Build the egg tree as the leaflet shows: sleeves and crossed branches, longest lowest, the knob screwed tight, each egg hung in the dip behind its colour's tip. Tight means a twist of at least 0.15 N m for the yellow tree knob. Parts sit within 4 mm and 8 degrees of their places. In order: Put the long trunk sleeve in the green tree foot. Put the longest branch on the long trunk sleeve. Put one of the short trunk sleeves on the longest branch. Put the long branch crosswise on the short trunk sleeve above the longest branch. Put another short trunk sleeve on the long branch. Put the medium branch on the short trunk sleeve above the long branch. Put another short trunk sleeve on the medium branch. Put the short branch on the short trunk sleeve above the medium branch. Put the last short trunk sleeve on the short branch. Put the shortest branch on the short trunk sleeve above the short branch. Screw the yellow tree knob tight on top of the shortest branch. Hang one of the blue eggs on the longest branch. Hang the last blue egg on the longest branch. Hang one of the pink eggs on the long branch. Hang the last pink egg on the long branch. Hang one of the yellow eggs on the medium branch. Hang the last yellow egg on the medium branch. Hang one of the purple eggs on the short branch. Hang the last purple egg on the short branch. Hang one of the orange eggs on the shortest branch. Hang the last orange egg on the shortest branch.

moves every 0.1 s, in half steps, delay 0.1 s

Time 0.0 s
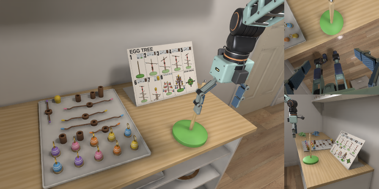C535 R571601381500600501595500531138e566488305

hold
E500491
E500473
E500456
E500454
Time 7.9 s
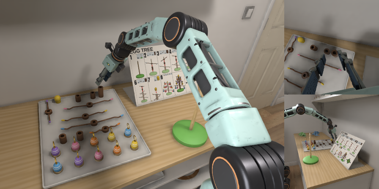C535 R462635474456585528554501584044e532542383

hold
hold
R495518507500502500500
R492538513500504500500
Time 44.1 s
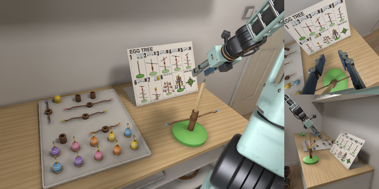C535 R571598440485577562597500524048e572491329

R400526505502518500500
R400534507502514500500
R404538506502512500500
R402540505502512500500e459514542
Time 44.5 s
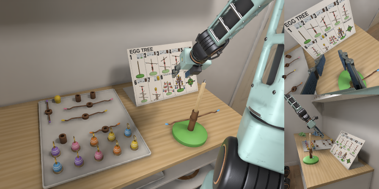C535 R550604442493575565599500510048e562490332

R398538505502512500500e459518546
R396540507500512500500e456522550
R396540507500512500500
R398540505502512500500
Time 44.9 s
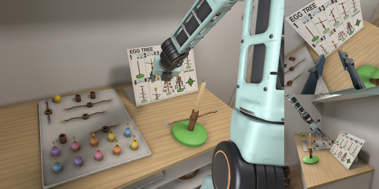C535 R530611443499575566600500502048e552494342

R396538505502512500500
R398538507502512500500
R396540507502510500500
R396540507502512500500
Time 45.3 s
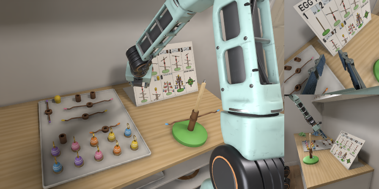C535 R505621445506574567600500491048e541502354

R398540505502512500500
R396540505502512500500e435564541
R396540507502512500500
R398540507502512500500
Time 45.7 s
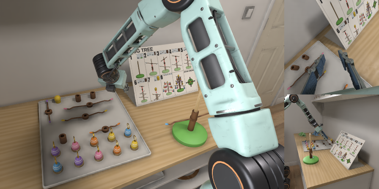C535 R483630447513573567598499481048e526515364

R398540505502510500500
R398538507502510500500
R400538507504512501500
R408536506504510503500
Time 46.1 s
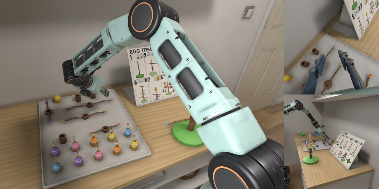C535 R460639448520573566596499472048e510532369

R420532506502508502500
R448526510502506500500
R470522512
R488512510
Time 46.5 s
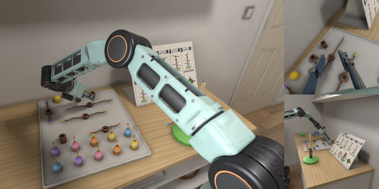C535 R445646450524572565594499466048e497551368

hold
hold
hold
R503516509
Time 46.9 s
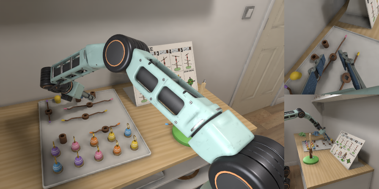C535 R445647450524572565594500466048e495554368

R506534515
R507542519
R506540517
R504536513
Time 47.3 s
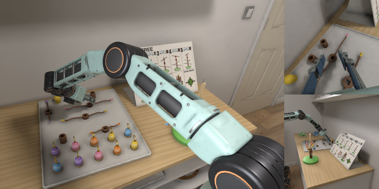C535 R446653454524572565594500466048e495559369

R503530509
R501516504
hold
hold
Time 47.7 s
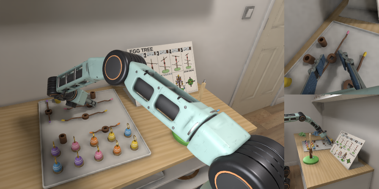C535 R446658455523572565594500467048e494564370

R500500500500500500471
R500500500
hold
hold
hold
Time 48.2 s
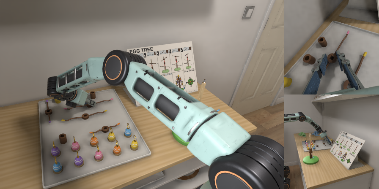C535 R446658455523572565594500466031e494564370

hold
hold
hold
R500470500
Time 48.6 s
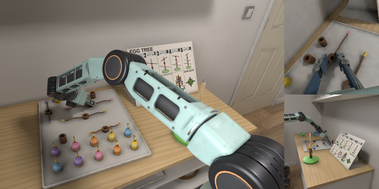C535 R446658455523572565594500467030e494564370

R504440499500502500500
R523426493500510500500
R546434487500518500500
R565436482500526500500
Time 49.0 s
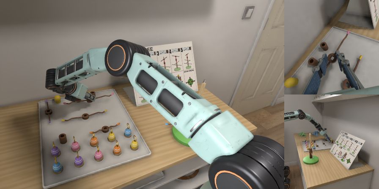C535 R447650455524572565594500465030e497556370

R581438476498532500500
R587442475498536498500
R589442475498538498500
R589442473498538498500
